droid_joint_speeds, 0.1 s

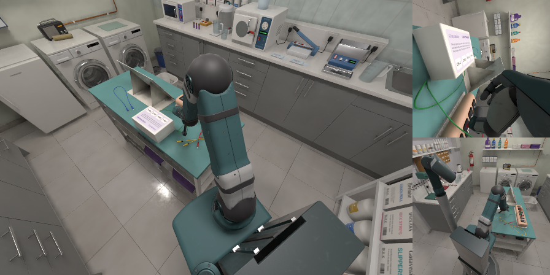R joints 7 29 125 -34 -45, 627 -78 183, 43 -48 -77, 86 47 19, 9, tips 18 30 106, 18 64 108, 6 43 74. Torso joints 668. Base. Head -31 53. Camera 3 136 812, 52 -31 -80, -51 -86 0

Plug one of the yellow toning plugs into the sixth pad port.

[0.04, -0.03, 0.12, 0.44, 1.21, 0.91, 0.000, 0.000, 0.000, 0.000, 0.000, 0.000, 0.000, 0.000, 0.000, 0.000, 0.000, 0.000, 0.00, 0.00, 0.00]
